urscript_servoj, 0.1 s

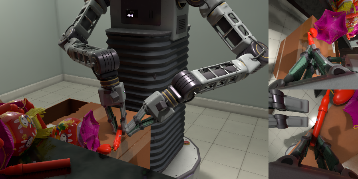R joints 52 0 -68 69 54 -85 34, 543 154 696, -3 18 -98, 43 -89 -18, 20. L joints 2 47 -20 106 73 -40 45, 580 222 716, 55 -60 -58, 27 -53 80, 0. Torso joints 255. Camera 1272 638 1132, -82 -47 -33, -50 87 -1
servoj([0.9140, -0.0051, -1.1855, 1.1962, 0.9430, -1.4809, 0.6005]) # right
rq_move(210) # right
servoj([0.0377, 0.8257, -0.3478, 1.8509, 1.2733, -0.7023, 0.7807]) # left
rq_move(255) # left
set_torso([0.255])

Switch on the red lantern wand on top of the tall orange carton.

servoj([0.9151, -0.0058, -1.1851, 1.1948, 0.9439, -1.4824, 0.6001]) # right
rq_move(216) # right
servoj([0.0581, 0.8086, -0.3660, 1.8318, 1.2635, -0.7066, 0.7690]) # left
